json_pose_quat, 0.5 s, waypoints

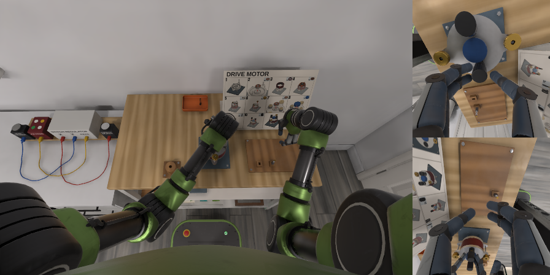R 477 -314 1041, 0 0 -100, -98 -22 0, 20, tips 0 -19 145, 12 18 146, -12 18 147. L 491 -77 993, 0 0 -100, 96 -30 0, 31, tips 0 24 146, 12 -23 147, -12 -24 147. Base. Head 0 62. Camera 98 -1 1755, 47 0 -88, 0 -100 0
{"right": {"position": [0.477, -0.314, 1.041], "rotation": [0.001, 0.780, -0.626, -0.001], "gripper": 0.020, "thumb": [0.000, -0.019, 0.145], "index": [0.012, 0.018, 0.146], "middle": [-0.012, 0.018, 0.147]}, "left": {"position": [0.491, -0.077, 0.993], "rotation": [0.002, -0.805, -0.593, 0.001], "gripper": 0.031, "thumb": [0.000, 0.024, 0.146], "index": [0.012, -0.023, 0.147], "middle": [-0.012, -0.024, 0.147]}, "base": [0.000, 0.000, 0.000], "head": [-0.001, 1.082]}

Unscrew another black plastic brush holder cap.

{"right": {"index": [0.012, 0.017, 0.146], "middle": [-0.012, 0.019, 0.147]}, "left": {"position": [0.491, -0.077, 0.994], "rotation": [0.000, -0.808, -0.590, 0.001], "gripper": 0.020, "thumb": [0.000, 0.019, 0.146], "index": [0.012, -0.018, 0.147], "middle": [-0.012, -0.018, 0.147]}}
